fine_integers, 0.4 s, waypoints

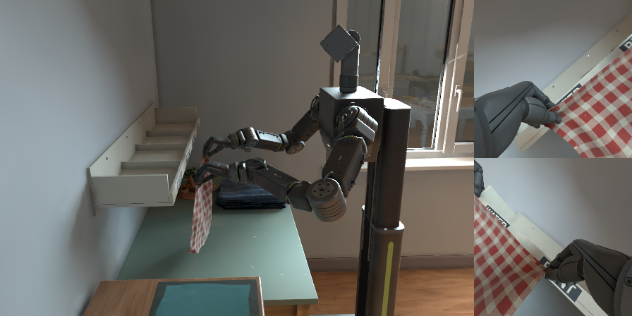R 584 -115 356, 69 27 -67, 62 26 74, 0, tips 12 36 105, 17 43 106, 4 38 105, -10 38 102, -23 40 92. L 585 168 356, 73 -13 -67, -66 12 -74, 0, tips 11 -33 106, 15 -45 106, 2 -43 107, -11 -38 102, -23 -40 91. Base. Camera 453 1501 867, 0 -95 -31, -100 0 -2
58375,-11548,35570,14082,20912,9191,0,1211,3638,10514,1668,4280,10557,428,3792,10499,-1043,3843,10234,-2346,3963,9167,58518,16790,35625,-15877,18981,-8359,0,1122,-3285,10604,1528,-4485,10611,240,-4291,10703,-1097,-3810,10236,-2332,-4021,9125,0,0,0

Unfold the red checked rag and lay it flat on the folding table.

58504,-11587,35852,14060,20870,9235,0,1400,5251,9902,1634,3214,10117,420,3480,10344,-1042,3912,10232,-2338,3959,9166,58735,16797,35898,-15866,18949,-8408,0,1436,-5378,9886,1661,-3185,10089,365,-3582,10359,-1094,-3879,10232,-2324,-4104,9125,2,-2,-1
